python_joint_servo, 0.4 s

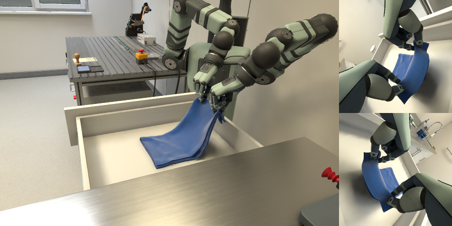R joints 155 -11 63 96 67 -29 29, 440 41 910, 0 0 -100, 94 -34 0, 0, tips 12 34 104, 13 49 105, 5 38 53, -8 36 47. L joints 145 31 42 94 21 -46 -73, 510 107 911, -1 -1 -100, -33 94 0, 0, tips 13 -34 103, 13 -48 105, 5 -38 53, -8 -36 47. Torso joints 508. Camera 1155 200 1221, -83 -32 -45, -38 92 4
right.servo_j([2.711, -0.198, 1.105, 1.681, 1.172, -0.506, 0.510])
right.gripper.move(0.000)
right.move_thumb(0.012, 0.034, 0.104)
right.move_index(0.013, 0.049, 0.105)
right.move_middle(0.005, 0.038, 0.053)
right.move_ring(-0.008, 0.036, 0.047)
left.servo_j([2.524, 0.536, 0.735, 1.632, 0.371, -0.795, -1.269])
left.gripper.move(0.000)
left.move_thumb(0.013, -0.034, 0.103)
left.move_index(0.013, -0.048, 0.105)
left.move_middle(0.005, -0.038, 0.053)
left.move_ring(-0.008, -0.036, 0.047)
torso.move(0.508)

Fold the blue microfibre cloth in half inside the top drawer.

right.servo_j([2.667, -0.130, 1.030, 1.711, 1.133, -0.438, 0.466])
right.move_thumb(0.018, 0.068, 0.082)
right.move_index(0.021, 0.015, 0.083)
right.move_middle(0.005, 0.037, 0.053)
left.servo_j([2.434, 0.441, 0.764, 1.520, 0.340, -0.790, -1.243])
left.move_thumb(0.018, -0.067, 0.082)
left.move_index(0.021, -0.014, 0.082)
